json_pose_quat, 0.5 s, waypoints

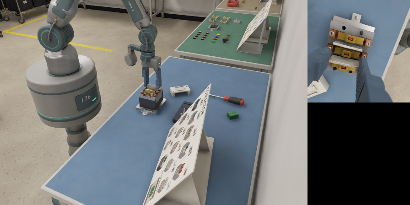R 417 167 117, -5 -2 -100, -99 -11 5, 50. Base. Camera 1017 -691 732, -45 69 -57, 84 54 -2
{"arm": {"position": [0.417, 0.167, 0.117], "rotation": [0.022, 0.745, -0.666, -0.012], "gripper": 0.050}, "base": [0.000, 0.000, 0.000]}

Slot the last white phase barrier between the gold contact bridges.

{"arm": {"position": [0.418, 0.168, 0.112], "rotation": [0.029, 0.748, -0.663, -0.018], "gripper": 0.041}, "base": [0.000, 0.001, 0.000]}
